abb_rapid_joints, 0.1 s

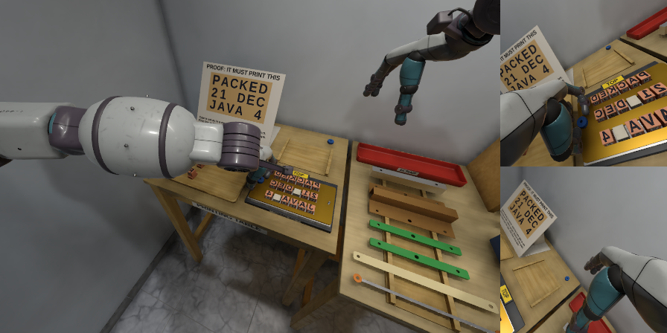R joints 87 64 -28 119 -116 94 -142, 685 -369 254, 0 0 -100, 100 0 0, 119, tips 21 -14 152, 30 130 154, 6 130 154. L joints 120 33 -100 124 45 -74 83, 631 -52 29, 0 0 -100, -95 30 0, 6, tips 9 -39 133, 41 -75 135, 8 -55 90. Torso joints 343. Base. Head -3 46. Camera 243 -4 493, 70 -3 -72, -5 -100 0
T_ROB_R: MoveAbsJ [86.9,64.4,-27.6,119.0,-115.6,94.4,-142.2], vmax, fine, tool0;
T_ROB_R: g_MoveTo 119.0;
T_ROB_R: Set_thumb [21.3,-13.5,151.9];
T_ROB_R: Set_index [29.9,129.6,153.6];
T_ROB_R: Set_middle [5.7,130.3,154.5];
T_ROB_L: MoveAbsJ [120.4,32.7,-100.0,124.2,44.6,-74.3,82.8], vmax, fine, tool0;
T_ROB_L: g_MoveTo 5.6;
T_ROB_L: Set_thumb [8.7,-38.8,132.8];
T_ROB_L: Set_index [41.1,-74.8,135.4];
T_ROB_L: Set_middle [8.5,-54.6,90.2];
Set_torso [342.7];
Set_base [0.0,0.0,0.0];
Set_head [-2.8,45.8];

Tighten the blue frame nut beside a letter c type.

T_ROB_R: Set_thumb [21.3,-13.4,152.0];
T_ROB_R: Set_index [30.0,129.5,153.6];
T_ROB_R: Set_middle [5.7,130.2,154.5];
T_ROB_L: MoveAbsJ [120.5,32.8,-100.0,124.3,44.7,-74.3,82.8], vmax, fine, tool0;
T_ROB_L: g_MoveTo 12.8;
T_ROB_L: Set_thumb [20.7,-33.8,132.8];
T_ROB_L: Set_index [30.1,-80.8,135.4];
T_ROB_L: Set_middle [8.5,-54.6,89.5];
Set_base [-0.1,0.0,0.0];
